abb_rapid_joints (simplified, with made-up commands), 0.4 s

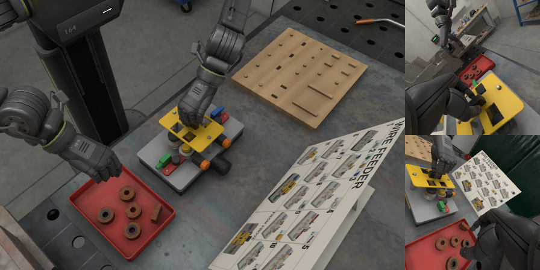R joints 119 66 -120 113 87 -47 21, 517 -242 162, 0 1 -100, 88 48 0, 24, tips 13 14 105, 13 64 105, 5 37 62, -8 34 56, -18 33 50. L joints 94 29 -98 88 115 -49 -35, 528 -8 128, 1 -4 -100, -8 100 -4, 4, tips 13 -27 104, 14 -50 106, 6 -38 53, -8 -35 48, -18 -35 43. Torso joints 704. Base. Camera 905 -339 778, -41 40 -82, 70 71 0
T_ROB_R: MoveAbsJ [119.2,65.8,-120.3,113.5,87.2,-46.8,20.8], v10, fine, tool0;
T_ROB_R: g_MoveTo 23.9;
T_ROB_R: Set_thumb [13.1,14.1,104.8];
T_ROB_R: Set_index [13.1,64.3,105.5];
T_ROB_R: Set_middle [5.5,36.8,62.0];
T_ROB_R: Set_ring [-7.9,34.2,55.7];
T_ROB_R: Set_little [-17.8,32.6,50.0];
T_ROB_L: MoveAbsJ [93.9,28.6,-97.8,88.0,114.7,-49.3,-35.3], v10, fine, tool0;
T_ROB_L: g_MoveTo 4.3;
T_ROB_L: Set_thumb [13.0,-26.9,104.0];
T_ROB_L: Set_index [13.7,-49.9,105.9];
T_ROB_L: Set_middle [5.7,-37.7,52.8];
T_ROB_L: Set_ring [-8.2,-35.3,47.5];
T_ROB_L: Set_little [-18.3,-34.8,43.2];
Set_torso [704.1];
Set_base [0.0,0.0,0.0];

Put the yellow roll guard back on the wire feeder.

T_ROB_R: g_MoveTo 23.7;
T_ROB_R: Set_thumb [12.9,14.2,104.8];
T_ROB_R: Set_middle [4.7,36.9,61.9];
T_ROB_R: Set_ring [-8.0,34.2,54.9];
T_ROB_R: Set_little [-17.4,32.5,49.3];
T_ROB_L: MoveAbsJ [93.6,28.6,-97.8,88.0,114.5,-49.2,-35.4], v10, fine, tool0;
T_ROB_L: g_MoveTo 9.5;
T_ROB_L: Set_thumb [12.3,-23.8,104.0];
T_ROB_L: Set_index [13.0,-52.2,106.0];
T_ROB_L: Set_middle [5.7,-37.1,53.4];
T_ROB_L: Set_ring [-8.2,-34.7,47.5];
T_ROB_L: Set_little [-18.2,-33.9,44.2];
Set_base [-0.1,-0.1,0.0];
